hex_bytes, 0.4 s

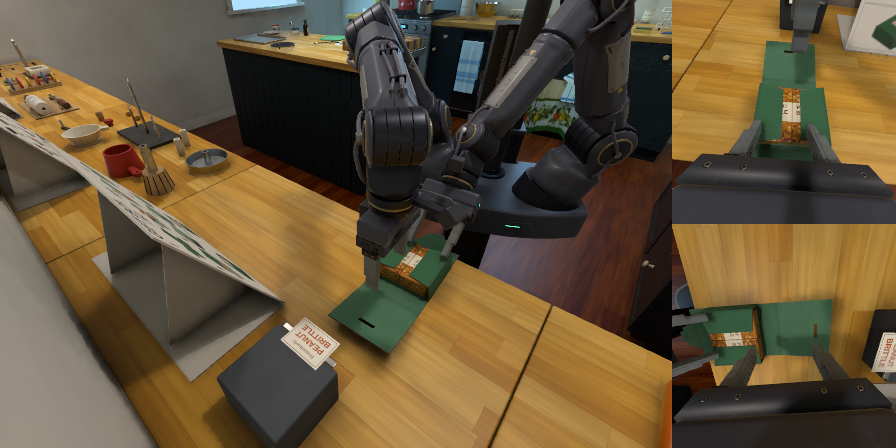R 73 387 382, 2 100 3, -60 4 -80, 80. L 173 444 492, -45 70 -56, -78 0 63, 64. Base. Camera 1374, -2 62 78, 100 3 0

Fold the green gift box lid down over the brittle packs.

81588C8197EC7F1800A4080080080080080080069F800800800
